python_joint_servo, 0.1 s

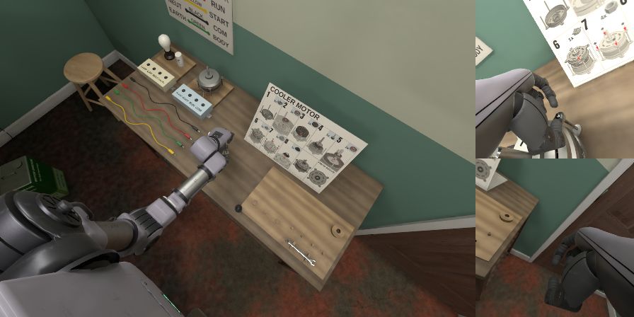R joints -52 49 122 -4 -37 59, 264 -415 196, 0 0 -100, 99 -15 0, 8, tips 15 30 109, 22 63 109, 5 43 74, -11 40 66, -27 38 59. L joints -2 5 81 -9 -39 21, 475 336 78, 7 2 -100, -97 -25 -8, 10, tips 15 -28 108, 22 -63 109, 5 -43 74, -11 -40 66, -27 -38 59. Torso joints 662. Base. Head 40 69. Camera 203 36 949, 28 24 -93, 65 -76 0
right.servo_j([-0.913, 0.856, 2.137, -0.068, -0.648, 1.027])
right.gripper.move(0.008)
right.move_thumb(0.015, 0.030, 0.109)
right.move_index(0.022, 0.063, 0.109)
right.move_middle(0.005, 0.043, 0.074)
right.move_ring(-0.011, 0.040, 0.066)
right.move_little(-0.027, 0.038, 0.059)
left.servo_j([-0.038, 0.090, 1.407, -0.155, -0.677, 0.373])
left.gripper.move(0.010)
left.move_thumb(0.015, -0.028, 0.108)
left.move_index(0.022, -0.063, 0.109)
left.move_middle(0.005, -0.043, 0.074)
left.move_ring(-0.011, -0.040, 0.066)
left.move_little(-0.027, -0.038, 0.059)
torso.move(0.662)
base.move(0.000, 0.000, 0.000)
head.move(0.703, 1.199)

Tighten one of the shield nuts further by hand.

right.servo_j([-0.911, 0.853, 2.138, -0.066, -0.649, 1.023])
left.servo_j([-0.036, 0.043, 1.417, -0.391, -0.750, 0.668])
left.gripper.move(0.008)
left.move_thumb(0.016, -0.030, 0.108)
left.move_middle(0.005, -0.043, 0.075)
left.move_ring(-0.012, -0.040, 0.065)
